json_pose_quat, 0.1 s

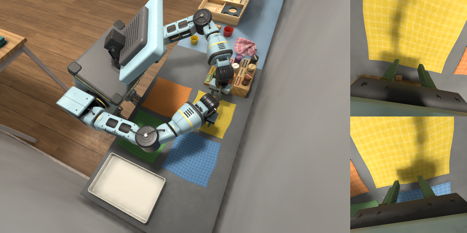R 561 46 55, 0 0 -100, 100 4 0, 49. L 555 240 53, 0 0 -100, -100 -3 0, 50. Base. Camera 646 -358 927, -25 37 -89, 87 49 -4
{"right": {"position": [0.561, 0.046, 0.055], "rotation": [0.000, -0.694, -0.720, 0.000], "gripper": 0.049}, "left": {"position": [0.555, 0.240, 0.053], "rotation": [0.000, 0.717, -0.697, -0.002], "gripper": 0.050}, "base": [0.000, 0.000, 0.000]}

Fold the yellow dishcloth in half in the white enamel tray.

{"right": {"position": [0.561, 0.046, 0.032], "rotation": [0.000, -0.696, -0.718, 0.000]}, "left": {"position": [0.556, 0.240, 0.031], "rotation": [0.000, 0.717, -0.697, -0.001]}}
